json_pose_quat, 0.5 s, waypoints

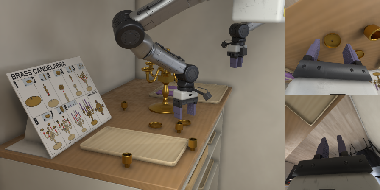R 315 -289 1049, 0 0 -100, -8 -100 0, 28. L 251 180 906, 0 0 -100, 7 100 0, 67. Base. Camera -547 1145 1321, 71 -65 -26, -67 -74 1
{"right": {"position": [0.315, -0.289, 1.049], "rotation": [0.001, -0.999, 0.040, -0.002], "gripper": 0.028}, "left": {"position": [0.251, 0.180, 0.906], "rotation": [0.001, 0.034, 0.999, -0.001], "gripper": 0.067}, "base": [0.000, 0.000, 0.000]}

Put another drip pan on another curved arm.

{"right": {"rotation": [0.001, -0.999, 0.041, -0.002]}, "left": {"position": [0.254, 0.179, 0.874]}}
